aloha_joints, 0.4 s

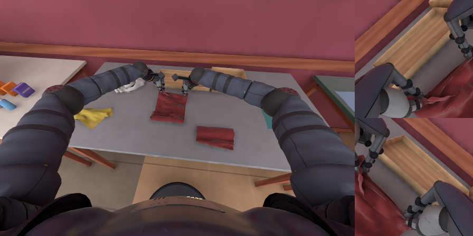R joints 76 21 -89 72 53 -54 58, 683 -45 75, -1 12 -99, 99 11 0, 0, tips 14 38 125, 24 48 125, 7 51 126, -10 42 60, -22 41 54. L joints 79 24 -91 60 80 -42 17, 712 98 76, -4 -11 -99, -92 40 -1, 0, tips 14 -37 125, 24 -47 125, 6 -52 125, -10 -43 56, -22 -42 51. Torso joints 684. Base. Head 0 54. Camera 123 0 585, 58 0 -81, 0 -100 0
[1.374, 0.419, -1.590, 1.049, 1.398, -0.737, 0.300, 0.00, 0.014, -0.037, 0.125, 0.024, -0.047, 0.125, 0.006, -0.052, 0.125, -0.010, -0.043, 0.056, -0.022, -0.042, 0.051, 1.334, 0.360, -1.550, 1.252, 0.916, -0.943, 1.013, 0.00, 0.014, 0.038, 0.125, 0.024, 0.048, 0.125, 0.007, 0.051, 0.126, -0.010, 0.042, 0.060, -0.022, 0.041, 0.054, 0.684, 0.000, 0.000, 0.000, -0.001, 0.949]

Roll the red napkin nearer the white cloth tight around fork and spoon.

[1.439, 0.528, -1.591, 1.274, 1.329, -0.816, 0.459, 0.00, 0.016, -0.052, 0.121, 0.022, -0.043, 0.123, 0.006, -0.047, 0.123, -0.010, -0.043, 0.056, -0.021, -0.042, 0.051, 1.376, 0.420, -1.524, 1.416, 0.925, -1.043, 1.061, 0.00, 0.016, 0.047, 0.122, 0.022, 0.045, 0.123, 0.006, 0.047, 0.124, -0.010, 0.041, 0.060, -0.021, 0.041, 0.053, 0.684, 0.000, 0.000, 0.000, -0.001, 0.949]
